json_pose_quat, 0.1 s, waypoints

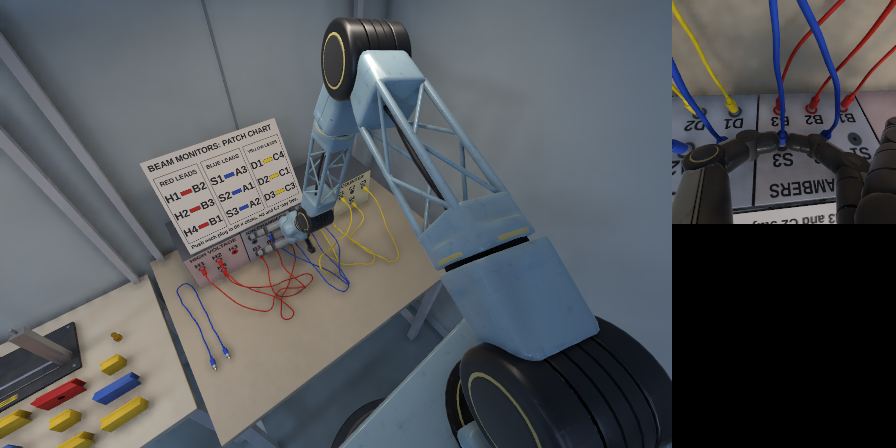R 813 -102 101, 63 5 -78, 5 99 11, 6, tips 0 -18 158, 30 126 156, 0 12 160, -30 126 156. Camera 142 217 952, 51 -42 -75, -64 -77 0
{"arm": {"position": [0.813, -0.102, 0.101], "rotation": [0.331, 0.044, 0.942, 0.044], "gripper": 0.006, "thumb": [0.000, -0.018, 0.158], "index": [0.030, 0.126, 0.156], "middle": [0.000, 0.012, 0.160], "ring": [-0.030, 0.126, 0.156]}}

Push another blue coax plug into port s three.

{"arm": {"position": [0.820, -0.101, 0.105], "rotation": [0.333, 0.044, 0.941, 0.043], "gripper": 0.000, "thumb": [0.000, -0.002, 0.149], "middle": [0.000, -0.012, 0.143], "ring": [-0.030, 0.126, 0.155]}}
